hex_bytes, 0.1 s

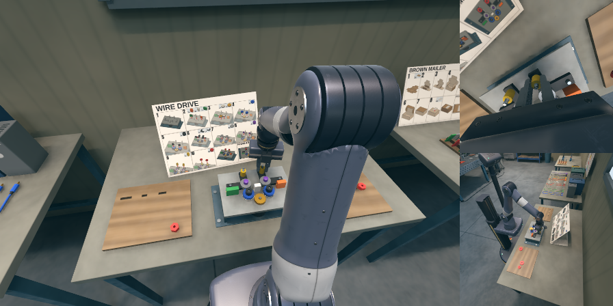R 121 564 468, 0 100 0, 100 0 -9, 19. Base. Head -10 46. Camera 677, 0 72 70, 100 0 0

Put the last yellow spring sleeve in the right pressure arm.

7FD7FD80D800800800FF4800800800800800
